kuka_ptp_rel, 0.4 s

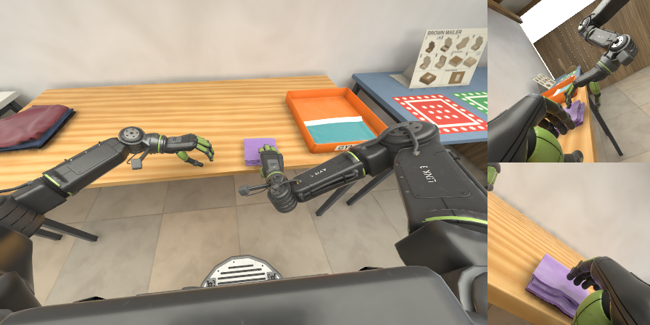R joints 81 34 -125 124 -9 -91 121, 477 -113 26, 56 2 -83, 83 -5 56, 79, tips 15 0 124, 21 94 125, 4 93 125, -13 94 122, -28 95 107. L joints 58 49 -69 88 139 -53 -72, 468 98 76, -8 -55 -83, -15 83 -53, 31, tips 15 -24 124, 21 -70 126, 4 -70 125, -13 -70 122, -28 -72 109. Torso joints 365. Base. Head -5 52. Camera 98 -6 527, 61 -6 -79, -9 -100 0

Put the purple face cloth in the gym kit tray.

R: PTP_REL {A1 -3.71, A2 -1.32, A3 -0.94, A4 -3.89, A5 -4.31, A6 -0.04, A7 1.66}
R: GRIP(79.6)
L: PTP_REL {A1 -0.53, A2 1.63, A3 0.31, A4 1.21, A5 0.10, A6 0.58, A7 0.80}
L: GRIP(31.1)
